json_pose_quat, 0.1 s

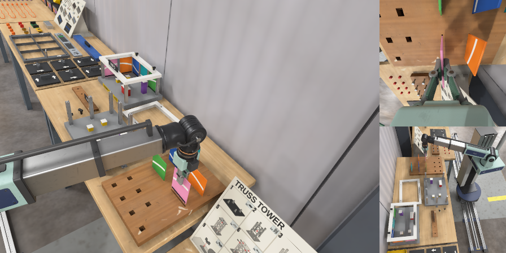R -255 -683 107, 0 0 -100, -19 -98 0, 3. Base. Camera -575 -186 805, 44 -66 -61, -75 -64 15
{"arm": {"position": [-0.255, -0.683, 0.107], "rotation": [0.001, 0.995, -0.098, 0.001], "gripper": 0.003}, "base": [0.000, 0.000, 0.000]}

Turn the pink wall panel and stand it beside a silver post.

{"arm": {"position": [-0.255, -0.683, 0.109], "gripper": 0.000}}
